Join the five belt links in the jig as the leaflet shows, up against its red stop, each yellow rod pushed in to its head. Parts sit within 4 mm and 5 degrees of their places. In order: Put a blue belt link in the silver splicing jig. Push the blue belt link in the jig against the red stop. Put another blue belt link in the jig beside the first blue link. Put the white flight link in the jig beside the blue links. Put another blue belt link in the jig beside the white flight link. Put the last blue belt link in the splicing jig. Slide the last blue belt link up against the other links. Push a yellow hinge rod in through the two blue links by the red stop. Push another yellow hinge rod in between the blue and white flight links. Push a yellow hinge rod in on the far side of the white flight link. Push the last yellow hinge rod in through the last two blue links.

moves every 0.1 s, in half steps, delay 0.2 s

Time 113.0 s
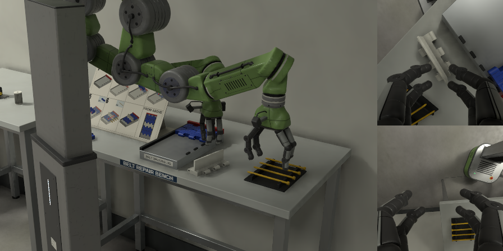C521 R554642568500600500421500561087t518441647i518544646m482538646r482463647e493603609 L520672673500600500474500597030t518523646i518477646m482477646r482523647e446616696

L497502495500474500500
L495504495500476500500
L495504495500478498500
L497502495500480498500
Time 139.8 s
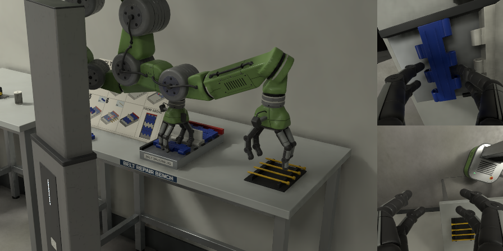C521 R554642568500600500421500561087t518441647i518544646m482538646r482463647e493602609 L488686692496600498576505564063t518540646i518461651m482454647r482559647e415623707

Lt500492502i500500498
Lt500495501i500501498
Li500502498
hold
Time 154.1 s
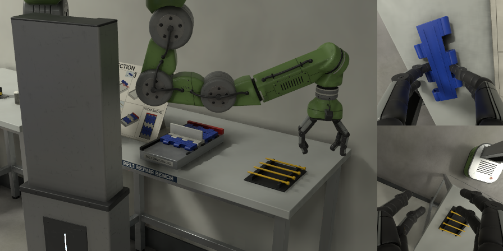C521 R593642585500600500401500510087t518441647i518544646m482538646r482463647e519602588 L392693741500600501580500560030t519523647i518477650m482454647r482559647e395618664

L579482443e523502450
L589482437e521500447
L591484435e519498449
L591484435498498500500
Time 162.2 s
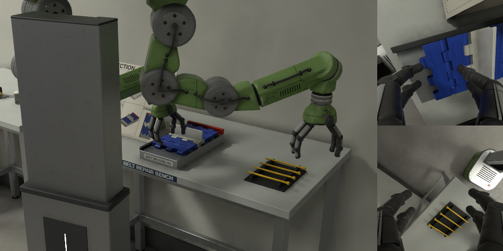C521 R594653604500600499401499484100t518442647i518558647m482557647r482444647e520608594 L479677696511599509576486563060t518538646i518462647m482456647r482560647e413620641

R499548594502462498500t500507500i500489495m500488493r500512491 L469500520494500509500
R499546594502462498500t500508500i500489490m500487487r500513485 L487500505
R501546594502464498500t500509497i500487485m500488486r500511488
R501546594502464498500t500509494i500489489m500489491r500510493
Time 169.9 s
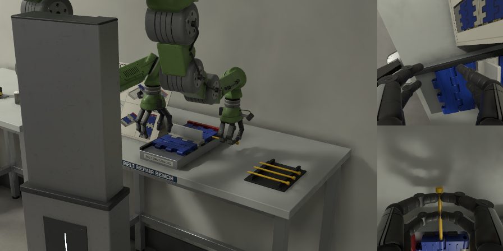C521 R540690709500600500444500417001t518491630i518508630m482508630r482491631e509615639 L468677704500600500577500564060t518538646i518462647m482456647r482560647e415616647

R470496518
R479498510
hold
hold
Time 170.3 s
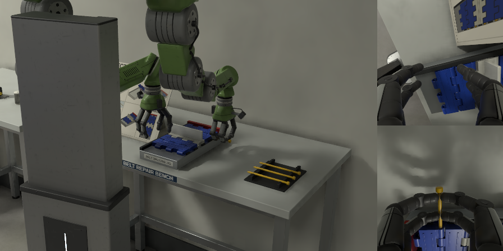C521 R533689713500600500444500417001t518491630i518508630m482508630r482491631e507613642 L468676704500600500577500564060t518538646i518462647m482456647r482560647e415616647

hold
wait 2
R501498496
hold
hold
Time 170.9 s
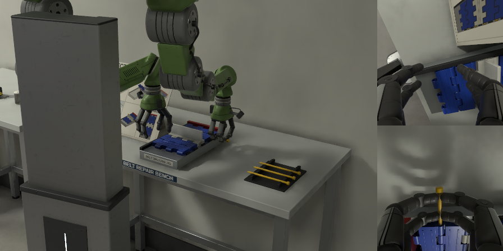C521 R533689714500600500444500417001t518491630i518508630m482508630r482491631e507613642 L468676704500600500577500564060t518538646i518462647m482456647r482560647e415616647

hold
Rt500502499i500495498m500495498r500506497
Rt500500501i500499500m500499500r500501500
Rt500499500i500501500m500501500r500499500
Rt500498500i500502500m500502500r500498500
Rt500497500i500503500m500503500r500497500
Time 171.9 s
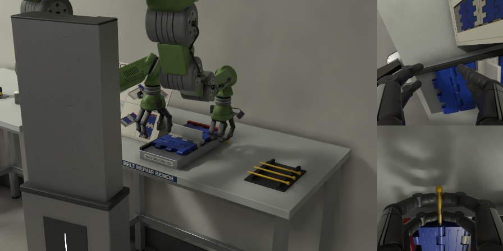C521 R533689714500600500444500417007t518488630i518511631m482511630r482488631e507614642 L467676704500600500577500564060t518538646i518462647m482456647r482560647e415616647

Ri500503500
hold
hold
hold
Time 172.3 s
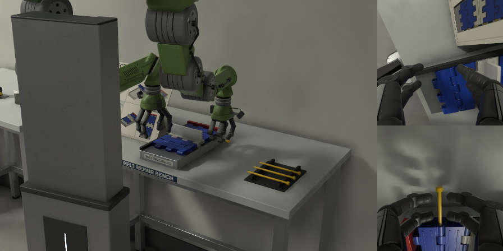C521 R533689714500600500444500417022t518481630i518519631m482519631r482481631e507614642 L467676704500600500577500564060t518538646i518462647m482456647r482560647e415616647

hold
R515500487
R534500474
R546500467
R549502463
R546502467
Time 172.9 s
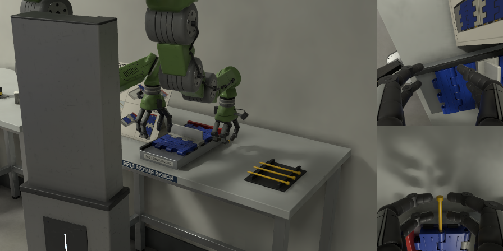C521 R538690711500600500444500417022t518481630i518519631m482519631r482481631e508614640 L467676704500600500577500564060t518538646i518462647m482456647r482560647e415616647

R534502473
R519498486
hold
hold
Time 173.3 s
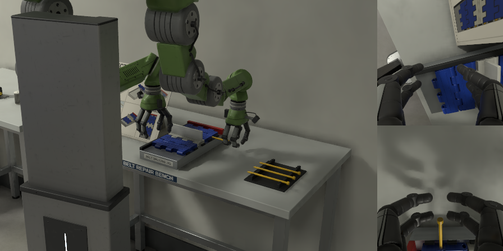C521 R546690705500600500444500417022t518481630i518519631m482519631r482481631e511616636 L468676704500600500577500564060t518538646i518462647m482456647r482560647e415616647

hold
hold
R498498498500498500500t500504501i500497500m500497500r500503500
R501500496t500506501i500495500m500495500r500506500
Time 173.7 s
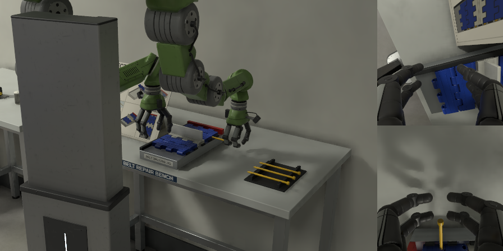C521 R547690704500600500444500417022t518481630i518519631m482519631r482481631e512616636 L467676704500600500577500564060t518538646i518462647m482456647r482560647e415616647

Ri500495500
R498502498t500504500i500495500m500495500r500506500
R496502499t500503500i500495500m500495500r500506500
R491500502t500503500i500495500m500495500r500506500
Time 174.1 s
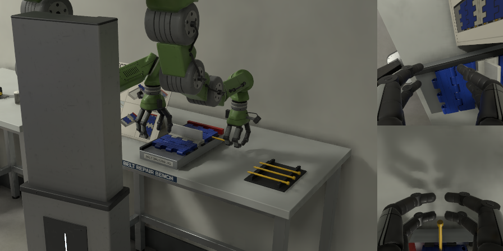C521 R547691704500600500444500417012t518487631i518515631m482514631r482486631e512616636 L468676704500600500577500564060t518538646i518462647m482456647r482560647e415616647

R477498513t500503500i500495500m500495500r500506500
R461496522t500504500i500495500m500495500r500506500
R451496530t500504499i500495500m500495500
R449498530t500505499i500496500m500496500r500503499
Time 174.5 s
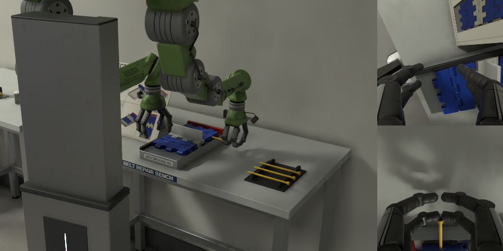C521 R544691706500600500444500417003t518490631i518509631m482509631r482492631e511615637 L468676704500600501577500564060t518538646i518462647m482456647r482560647e415616647

R453496529t500502498i500497498m500496498r500504497
R461496522t500508495i500488492m500487492r500514491
R472494517t500514489i500478483m500478483r500523482
R479496510t500518485i500473477m500473476r500528475
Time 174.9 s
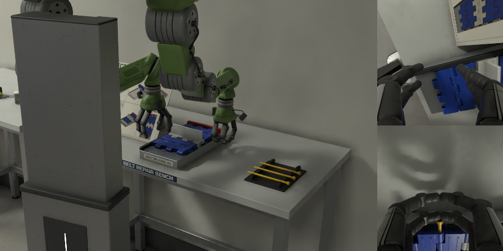C521 R534691713500600500444500417000t518493631i518506631m482507631r482494631e508614641 L467676704500600500577500564060t518538646i518462647m482456647r482560647e415616647

Rt500517486i500474478
Rr500527477
Rm500473478
R496498499
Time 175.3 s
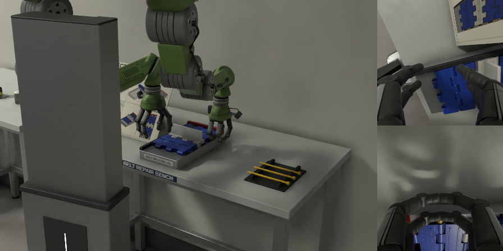C521 R531690715500600500444500417000t518495629i518504629m482506630r482496630e506613643 L468676704500600500577500564060t518538646i518462647m482456647r482560647e415616647

R499496496i500475479r500526477
R515490485t500511491i500482486m500481485r500519484
R537484469t500499498i500498496m500496495r500503495
R555484450t500491502i500510501m500509500r500490500
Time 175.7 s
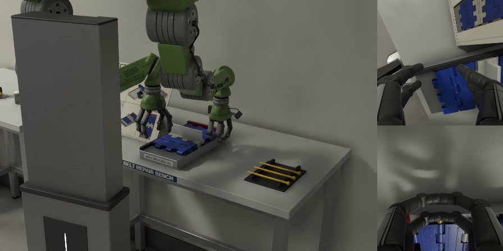C521 R531690715500600500444500417000t518495629i518504629m482505630r482496630e506613643 L468676704500600500577500564060t518538646i518462647m482456647r482560647e415616647

R567486436t500490502i500511502m500510501r500489501
R572488429
R571490425t500497500i500505501
R569492425
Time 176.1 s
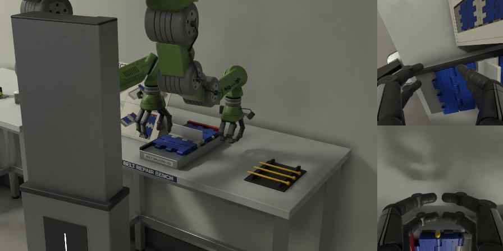C521 R543687704500600500444500417010t518486631i518512630m482513630r482488630e509616636 L467676704500600500577500564060t518538646i518462647m482456647r482560647e415616647

R569494425
R569492425
R568494422e519496467
R568494422
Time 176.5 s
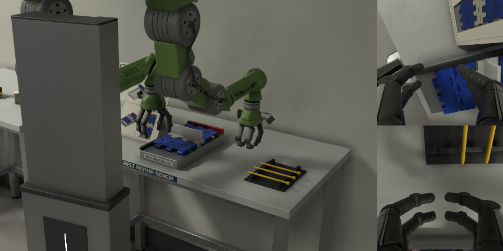C521 R558686688500600500444500417015t518485630i518515631m482515630r482485631e513618626 L468676704500600500577500564060t518538646i518462647m482456647r482560647e415616647

R567494424
R567494424
R567496424
R562496429
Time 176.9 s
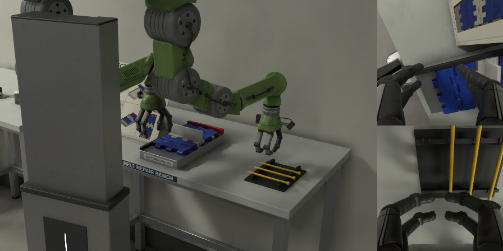C521 R573684672499600501444500417015t518485630i518515631m482515630r482485631e517618619 L468676704500600500577500564060t518538646i518462647m482456647r482560647e415616647

R556496438498502498500
R543500450
R530502463
R514500481
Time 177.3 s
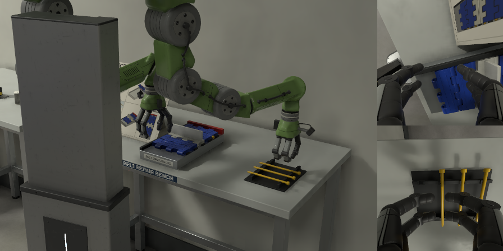C521 R586684658500600500444500417015t518485630i518515631m482515630r482485631e522617614 L468676704500600500577500564060t518538646i518462647m482456647r482560647e415616647

R504498493
hold
hold
hold
hold
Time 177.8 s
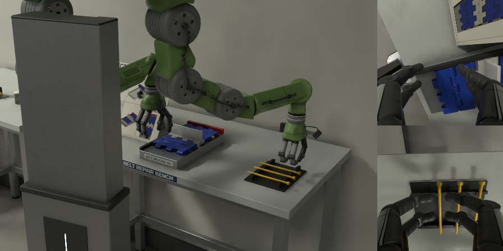C521 R590685654500600500444500417015t518485630i518515631m482515630r482485631e524617613 L468676704500600500577500564060t518538646i518462647m482456647r482560647e415616647

R496498499
R496498501
hold
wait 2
R498514500
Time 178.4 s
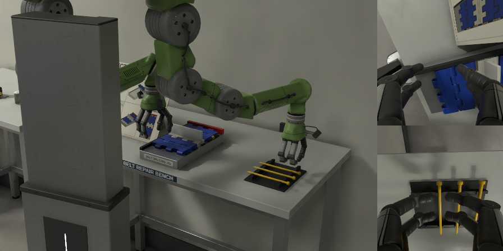C521 R589685655500600500444500417015t518485630i518515631m482515630r482485631e524617613 L468676704500600500577500564060t518538646i518462647m482456647r482560647e415616647

R498528498502500500500
R498534498
R498530498
R498526500
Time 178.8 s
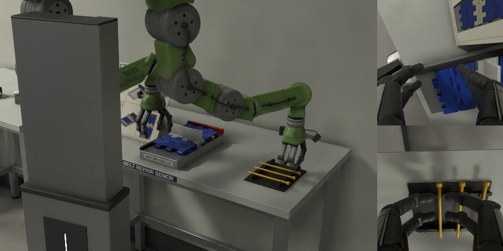C521 R589689654500600500444500417015t518485630i518515631m482515630r482485631e524618613 L468676704500600500577500564060t518538646i518462647m482456647r482560647e415616647

R496522499
R496510499
hold
hold
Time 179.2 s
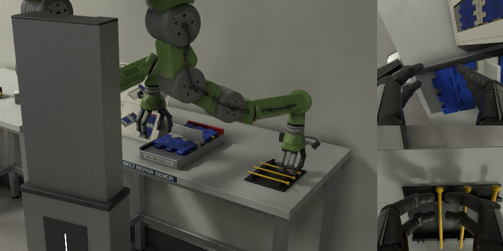C521 R589695655500600500444500417015t518485630i518515631m482515630r482485631e525619613 L468676704500600500577500564060t518538646i518462647m482456647r482560647e415616647

hold
Rt500503500i500497500m500498500r500503500
Rt500506500i500495500m500495500r500505500
Rr500505500
Rt500504500i500495500m500495500r500505500
Rt500503500i500495500m500495500r500505500
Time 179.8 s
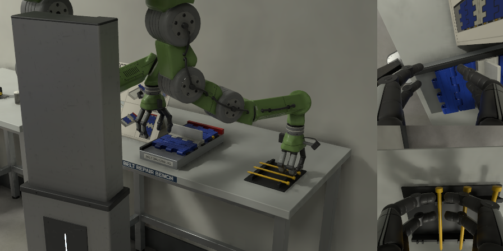C521 R589695655500600500444500417010t518487630i518513631m482514630r482487631e525619613 L468676704500600500577500564060t518538646i518462647m482456647r482560647e415616647

Rt500498500i500495500m500495500r500505500
Ri500499500m500498500r500500499
Rt500502499i500496498m500497498r500504497
Rt500504498i500495496m500495496r500506496
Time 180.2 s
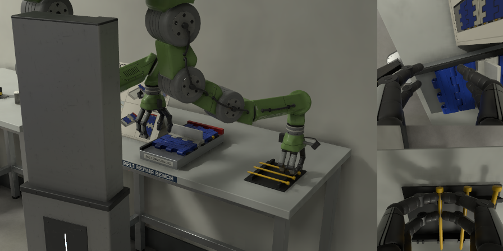C521 R589694655500600500444500417002t518491631i518509631m482509631r482491632e525619613 L468676704500600500577500564060t518538646i518462647m482456647r482560647e415616647

Rm500496497
R498500500m500495497
R498496500t500503498i500494497r500507496
R496474499i500493496m500493496r500508496
R493452503t500504498r500509495
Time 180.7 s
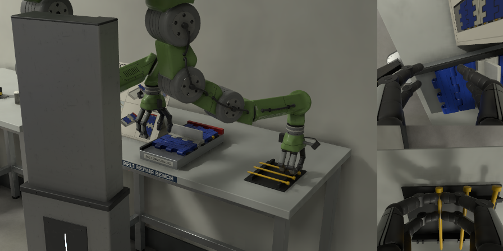C521 R589694655500600500444500417001t518491630i518508630m482508630r482491631e525619613 L468676704500600500577500564060t518538646i518462647m482456647r482560647e415616647

R476452517t500505497i500492495m500492495
R454464533i500491495m500491495r500510494
R432482551
R419496565
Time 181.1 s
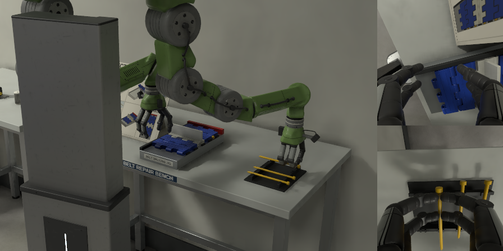C521 R588687656500600501444501417001t518491630i518508630m482508630r482491631e523618613 L468676704500600500577500564060t518538646i518462647m482456647r482560647e415616647

R412504569
R412504569
R412504567
R413502565
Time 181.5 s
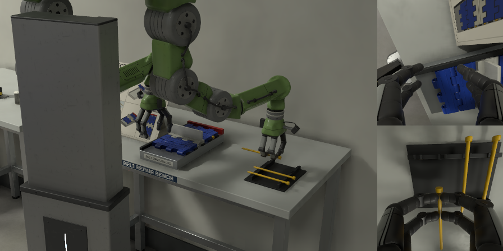C521 R572686669500600500444500417001t518491630i518508630m482508630r482491631e516620616 L468676704500600500577500564060t518538646i518462647m482456647r482560647e415616647

R422504559
R432506551
R443512539
R453514529
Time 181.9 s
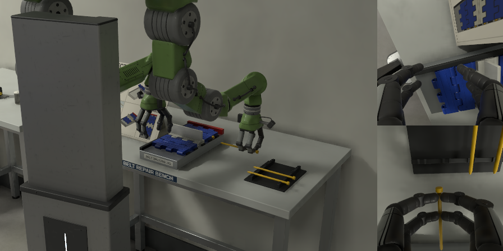C521 R555687683500600500444500417001t518491630i518508630m482508630r482491631e509621620 L468676704500600501577500564060t518538646i518462647m482456647r482560647e415616647

R472508517
hold
Ri500491494m500490494r500511493
hold
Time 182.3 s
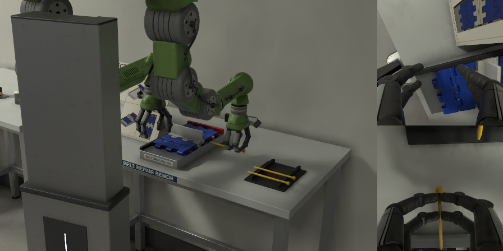C521 R545690690500600500444500417001t518491630i518508630m482508630r482491631e507622623 L468676704500600500577500564060t518538646i518462647m482456647r482560647e415616647

R498498498500498500500
hold
R496498501500500500500
R491498504
